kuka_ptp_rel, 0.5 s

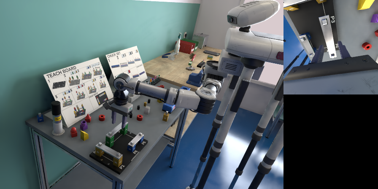R joints -90 94 87 83 86 93 105, 627 437 989, 1 0 -100, 99 -14 1, 46. Torso joints 676. Base. Camera 304 1162 1579, 26 -85 -47, -93 -35 12

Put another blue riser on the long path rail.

PTP_REL {A1 0.48, A2 1.73, A3 -2.40, A4 20.50, A5 -3.48, A6 0.22, A7 -40.04}
